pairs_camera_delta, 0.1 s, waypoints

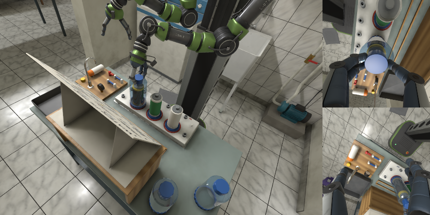R -249 -407 894, -12 64 76, 99 7 9, 126, tips 0 -75 145, 12 74 146, -12 74 146. L -113 -145 791, -12 64 76, -45 65 -61, 40, tips 0 30 145, 12 -28 146, -12 -27 146. Base. Camera 750, 12 -64 -76

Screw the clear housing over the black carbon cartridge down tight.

R: position x=+0 y=+0 z=+0 thumb thumb_x=+0 thumb_y=+0 thumb_z=+0 index index_x=+0 index_y=-1 index_z=+0 middle middle_x=+0 middle_y=-1 middle_z=+0 | L: position x=+0 y=-1 z=+0 rotation rx=-2.9 ry=+17.2 rz=+20.9 grip=-14 thumb thumb_x=+0 thumb_y=-16 thumb_z=-4 index index_x=+0 index_y=+12 index_z=-3 middle middle_x=+0 middle_y=+12 middle_z=-3 | base forward=-1 left=-1 turn_left=+0.0
